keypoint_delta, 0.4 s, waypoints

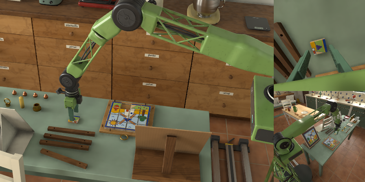R -262 1229 1442, 1 100 0, 19 -1 98, 59. Base. Camera 1262, 3 59 81, 100 -5 0

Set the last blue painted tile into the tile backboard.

R499524499498500501499500501 B500500500
